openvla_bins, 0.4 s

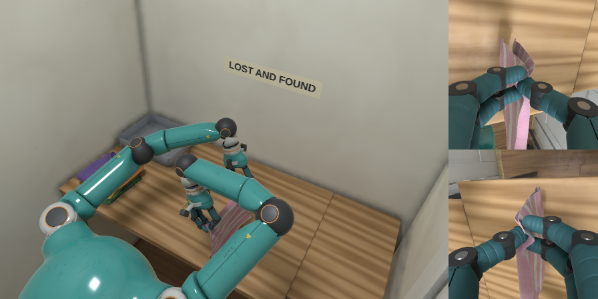R -46 245 1107, 26 85 46, -82 -6 57, 0, tips 0 -4 142, 12 7 144, -12 6 144. L 67 129 1256, 26 85 46, 82 6 -57, 0, tips 0 3 142, 12 -5 144, -12 -7 145. Base. Camera 1885, 4 -78 -63

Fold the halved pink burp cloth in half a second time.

128 128 128 128 128 128 0 128 128 128 128 128 128 128 128 128 128 128 128 128 128 128 0 128 128 128 128 128 128 128 128 128 128 128 128
